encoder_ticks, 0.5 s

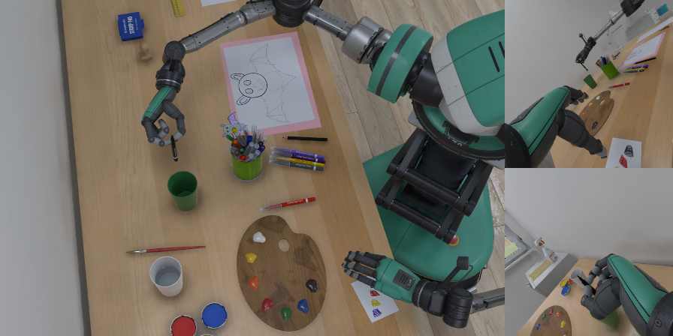R joints 61 98 -43 74 163 -49 2, 578 -540 227, 41 83 -38, 90 -44 1, 0, tips 18 36 107, 19 54 108, 6 45 63, -11 43 56, -22 42 51. L joints 66 24 -32 93 97 -74 -47, 557 -18 110, 0 -50 -87, 0 87 -50, 96, tips 15 12 123, 21 -106 124, 4 -106 125, -13 -107 122, -28 -104 102. Torso joints 97. Camera 1096 22 1496, -39 -26 -88, -55 84 0
2737,3167,1562,2892,3899,1496,2070,0,18,36,107,19,54,108,6,45,63,-11,43,56,-22,42,51,2801,2323,1680,3111,3149,1207,1516,96,15,12,123,21,-106,124,4,-106,125,-13,-107,122,-28,-104,102,97

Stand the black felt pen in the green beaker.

2808,3158,1483,2955,3920,1602,2099,0,19,43,104,20,47,104,6,45,63,-11,43,56,-22,42,51,2800,2323,1680,3111,3149,1207,1515,96,15,12,123,21,-106,124,4,-106,125,-13,-107,122,-28,-104,102,97
